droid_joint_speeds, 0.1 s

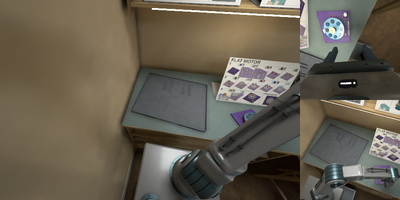R joints 42 23 -19 99 8 59 0, 336 -417 195, 0 -1 -100, -89 -45 0, 80. Torso joints 530. Base. Camera -4 163 683, 59 11 -80, 18 -98 0

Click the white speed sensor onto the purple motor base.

[-0.05, -0.09, -0.01, 0.06, -0.07, 0.05, 0.01, 0.27, 0.000, 0.000, 0.000, 0.00]
